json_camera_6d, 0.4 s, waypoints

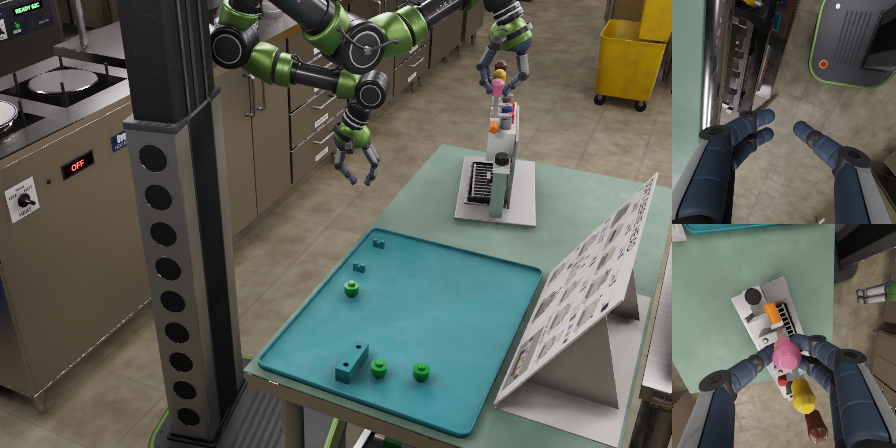R 353 -297 1633, -11 85 51, -88 -32 36, 13, tips 0 -16 144, 12 15 146, -12 13 146. L 61 -114 1870, 19 86 47, -96 6 27, 20, tips 0 19 145, 12 -18 147, -12 -18 147. Base. Camera 1772, 0 -86 -51
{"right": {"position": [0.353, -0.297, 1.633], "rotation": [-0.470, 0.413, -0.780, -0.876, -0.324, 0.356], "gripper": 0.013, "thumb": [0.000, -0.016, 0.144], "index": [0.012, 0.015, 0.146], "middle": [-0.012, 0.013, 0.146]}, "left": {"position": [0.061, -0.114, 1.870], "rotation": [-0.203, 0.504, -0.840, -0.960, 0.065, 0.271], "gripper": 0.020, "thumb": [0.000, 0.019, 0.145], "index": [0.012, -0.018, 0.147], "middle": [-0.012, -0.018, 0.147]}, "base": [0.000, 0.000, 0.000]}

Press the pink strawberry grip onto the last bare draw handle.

{"right": {"position": [0.353, -0.297, 1.633], "rotation": [-0.470, 0.413, -0.780, -0.876, -0.327, 0.355], "gripper": 0.001, "thumb": [0.000, -0.012, 0.143], "index": [0.012, 0.011, 0.145], "middle": [-0.012, 0.010, 0.144]}, "left": {"position": [0.061, -0.114, 1.870], "rotation": [-0.203, 0.506, -0.839, -0.960, 0.065, 0.271], "gripper": 0.021, "thumb": [0.000, 0.019, 0.145], "index": [0.012, -0.018, 0.147], "middle": [-0.012, -0.018, 0.147]}, "base": [0.000, 0.000, 0.000]}
